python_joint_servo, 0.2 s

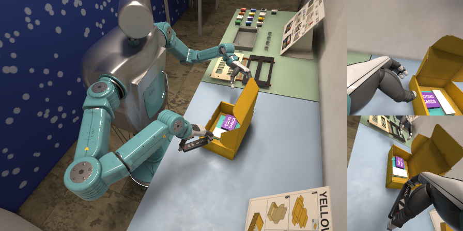R joints 97 68 -88 135 74 -61 25, 412 -191 903, -7 -8 -99, 69 71 -11, 96, tips 15 -14 122, 21 108 123, 4 107 124. L joints 21 34 -1 118 68 -61 44, 517 180 915, 5 -85 -53, -100 -6 0, 50, tips 15 -14 124, 21 -79 126, 4 -79 125. Torso joints 225. Base. Camera 577 -598 1590, -33 57 -75, 91 39 -11
right.servo_j([1.693, 1.179, -1.539, 2.362, 1.298, -1.066, 0.438])
right.gripper.move(0.096)
right.move_thumb(0.015, -0.014, 0.122)
right.move_index(0.021, 0.108, 0.123)
right.move_middle(0.004, 0.107, 0.124)
left.servo_j([0.360, 0.599, -0.019, 2.061, 1.182, -1.064, 0.771])
left.gripper.move(0.050)
left.move_thumb(0.015, -0.014, 0.124)
left.move_index(0.021, -0.079, 0.126)
left.move_middle(0.004, -0.079, 0.125)
torso.move(0.225)
base.move(0.000, 0.000, 0.000)

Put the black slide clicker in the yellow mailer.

right.servo_j([1.693, 1.037, -1.525, 2.359, 1.205, -1.136, 0.658])
right.gripper.move(0.093)
right.move_thumb(0.015, 0.003, 0.126)
right.move_index(0.021, 0.095, 0.127)
right.move_middle(0.004, 0.101, 0.125)
left.servo_j([0.359, 0.599, -0.018, 2.059, 1.183, -1.063, 0.770])
left.gripper.move(0.049)
left.move_thumb(0.015, -0.015, 0.124)
left.move_index(0.021, -0.079, 0.125)
left.move_middle(0.005, -0.080, 0.125)
